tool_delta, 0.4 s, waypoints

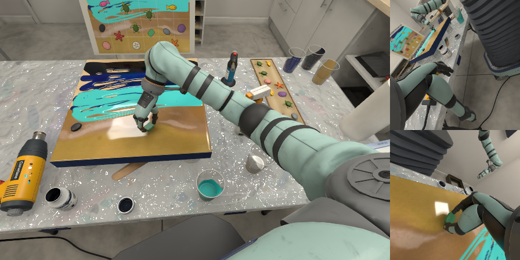R -119 479 336, 0 100 0, -62 0 -79, 16, tips 13 19 104, 13 57 105, 5 37 56. L -562 511 -92, 6 100 -5, -66 0 -75, 81, tips 13 16 100, 18 -95 101, 3 -95 102. Base. Head -25 50. Camera 612, 4 83 56, 100 -5 0

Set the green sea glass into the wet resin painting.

R500501504500500499485t500505499i501495499m500500500 L500500500t500500500i500500500 B500500500 E501500
